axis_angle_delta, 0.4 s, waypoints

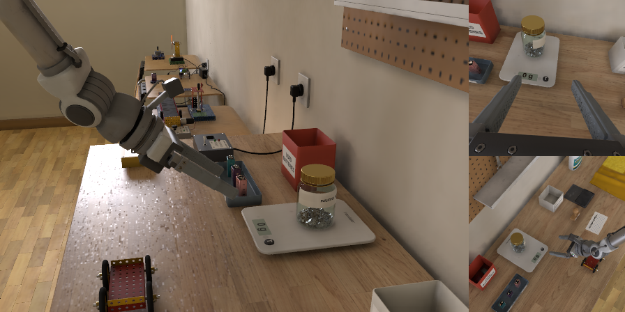R 460 -375 150, 60 -51 -61, -65 -76 0, 80. Camera -110 -780 466, 77 52 -37, 55 -83 0

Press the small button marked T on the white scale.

done
